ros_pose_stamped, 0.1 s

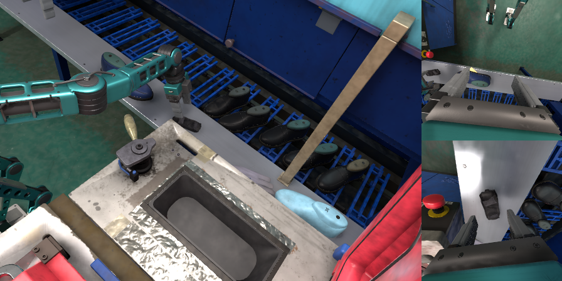R 634 -427 79, 11 -30 -95, 94 33 0, 66. L 407 -47 353, 0 0 -100, 0 100 0, 94. Camera 24 -863 860, 57 27 -78, 61 -77 18
right_pose: {position: {x: 0.6343, y: -0.4271, z: 0.0788}, orientation: {x: 0.570, y: 0.805, z: -0.093, w: 0.134}}
right_gripper: {position: 0.0659}
left_pose: {position: {x: 0.4072, y: -0.0471, z: 0.3527}, orientation: {x: 0.000, y: 1.000, z: -0.001, w: 0.001}}
left_gripper: {position: 0.0940}

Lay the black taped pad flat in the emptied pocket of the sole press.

right_pose: {position: {x: 0.6345, y: -0.4356, z: 0.0795}, orientation: {x: 0.568, y: 0.806, z: -0.094, w: 0.137}}
left_pose: {position: {x: 0.4071, y: -0.0471, z: 0.3528}, orientation: {x: 0.000, y: 1.000, z: -0.001, w: 0.001}}
